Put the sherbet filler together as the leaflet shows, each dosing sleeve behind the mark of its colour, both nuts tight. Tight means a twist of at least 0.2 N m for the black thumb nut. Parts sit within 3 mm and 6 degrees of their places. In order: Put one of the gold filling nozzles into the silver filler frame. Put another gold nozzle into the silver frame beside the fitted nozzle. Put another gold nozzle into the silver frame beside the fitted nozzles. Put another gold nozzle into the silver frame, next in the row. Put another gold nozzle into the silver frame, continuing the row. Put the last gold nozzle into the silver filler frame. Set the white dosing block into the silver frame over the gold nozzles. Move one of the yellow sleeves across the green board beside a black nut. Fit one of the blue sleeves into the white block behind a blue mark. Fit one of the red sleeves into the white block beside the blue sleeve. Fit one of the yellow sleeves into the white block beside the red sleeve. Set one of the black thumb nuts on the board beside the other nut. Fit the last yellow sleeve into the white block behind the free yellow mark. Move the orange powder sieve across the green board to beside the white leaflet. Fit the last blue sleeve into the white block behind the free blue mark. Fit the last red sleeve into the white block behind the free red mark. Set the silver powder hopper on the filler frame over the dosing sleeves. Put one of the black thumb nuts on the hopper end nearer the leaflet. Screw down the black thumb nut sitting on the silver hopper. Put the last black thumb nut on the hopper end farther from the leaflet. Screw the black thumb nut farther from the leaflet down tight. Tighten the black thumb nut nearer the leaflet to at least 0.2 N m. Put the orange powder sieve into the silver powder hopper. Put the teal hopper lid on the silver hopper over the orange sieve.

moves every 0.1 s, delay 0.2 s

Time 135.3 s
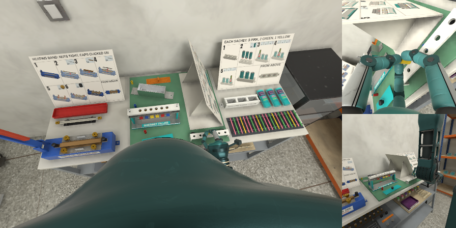C561 R550680324488541590505591459005t500496647i512507651m487507652e499647248 E493562

R499509501
R500504500
hold
hold
R499504499t500500501
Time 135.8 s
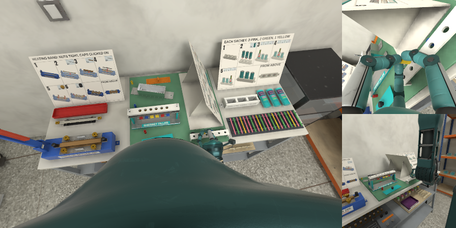C561 R546684325489540591505591460005t500496647i512507651m487507652e497647248 E493562

R499507499499500501500
R499509499
R500509500i485492491
R500509500t500500499i485492491
R500508501i485492491
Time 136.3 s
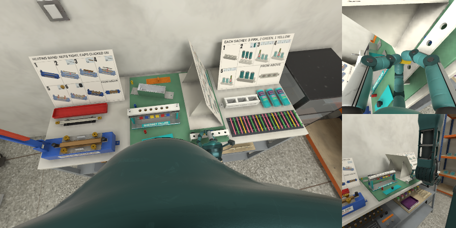C561 R546685325488541590504591459005t500496648i512507651m487507652e498647248 E493562

Ri485492491
R500502500i485492491
Ri485492491m515492491
Ri485492491
Ri489494494m511494494
